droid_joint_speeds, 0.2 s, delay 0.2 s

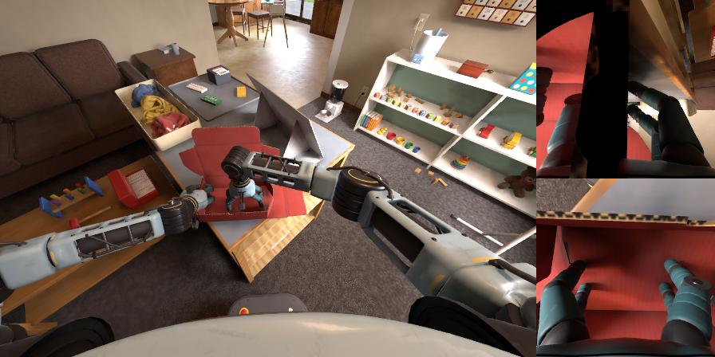R joints 65 -1 -85 66 64 -84 -26, 460 65 836, 1 0 -100, -5 100 0, 103, tips 18 -60 131, 19 59 132, -19 58 132, -19 -59 131. L joints 44 62 -83 120 0 -57 -3, 502 219 857, 78 -2 -63, 2 100 -1, 6, tips 19 9 130, 19 -13 130, -19 -13 130, -19 9 130. Torso joints 719. Base. Head -3 53. Camera 123 -2 1415, 61 -3 -79, -5 -100 0

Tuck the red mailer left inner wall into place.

[0.00, 0.00, 0.00, 0.00, 0.00, 0.00, 0.00, 0.09, 0.000, 0.000, 0.000, 0.000, 0.000, 0.000, 0.000, 0.000, 0.000, 0.000, 0.000, 0.000, 0.00, 0.00, 0.00, 0.00, 0.00, 0.00, 0.00, 1.00, -0.004, 0.005, 0.004, 0.000, 0.000, 0.000, 0.000, 0.000, 0.000, 0.000, 0.000, 0.000, 0.000, 0.000, 0.000, 0.00, 0.00, 0.00]
